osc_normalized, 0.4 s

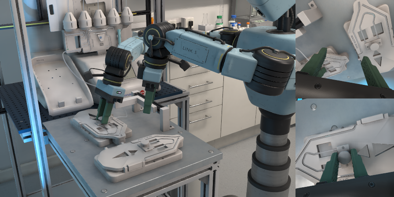R 596 -226 52, 36 3 -93, 7 -100 0, 26. L 509 -61 140, 11 -15 -98, 63 77 -5, 72. Camera 980 737 511, -47 -81 -36, -86 51 -3

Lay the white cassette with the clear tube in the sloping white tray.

[0.003, 0.002, -0.003, 0.000, 0.002, 0.007, 1.00, 0.257, -0.088, -0.170, -0.084, -0.117, -0.550, -0.16]
